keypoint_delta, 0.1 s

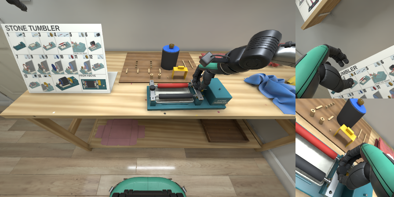R 221 293 326, -1 100 0, -10 0 99, 16, tips 13 28 124, 24 59 125, 5 58 125, -10 40 58, -21 40 53. L -335 22 374, -9 87 48, 15 49 -86, 38, tips 15 -20 125, 24 -73 125, 6 -73 125, -10 -40 66, -21 -39 59. Base. Head 0 34. Camera 375, 0 76 65, 100 0 0

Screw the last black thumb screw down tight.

R498500500493500513511501482t505523493i498488495m500490494r500501499l500501499 L499500500500498504502502496t500500500i500500500m500500500r500500500l500500500 B500500500
